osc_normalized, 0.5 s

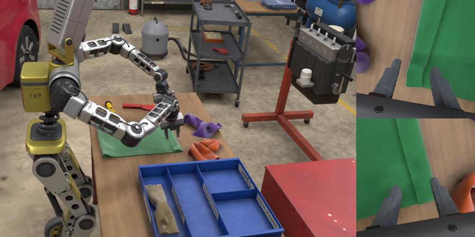R 539 -46 73, 17 21 -96, 98 0 17, 44. L 555 171 73, 17 -21 -96, -98 0 -17, 44. Base. Camera 96 -1705 1130, 24 84 -49, 97 -23 7

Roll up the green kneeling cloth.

[0.067, -0.002, -0.055, -0.022, 0.068, -0.001, 0.39, 0.034, -0.006, -0.062, 0.047, 0.115, -0.001, 0.31, 0.000, 0.000, 0.000]
